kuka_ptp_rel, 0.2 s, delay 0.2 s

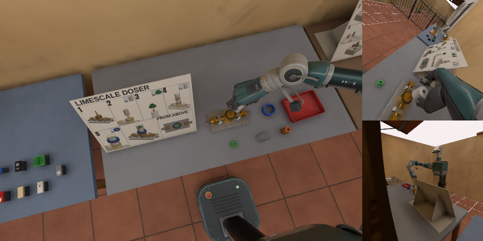R joints 105 40 -111 99 -53 48 133, 509 -23 174, 0 1 -100, 2 100 1, 22, tips 16 28 124, 24 64 125, 6 66 125, -10 43 55, -22 42 51. Torso joints 712. Base. Camera 329 243 832, 27 -6 -96, -25 -97 -1

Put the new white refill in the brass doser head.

PTP_REL {A1 -0.28, A2 -0.08, A3 -0.25, A4 0.19, A5 -0.57, A6 -0.72, A7 -0.01}
GRIP(7.1)
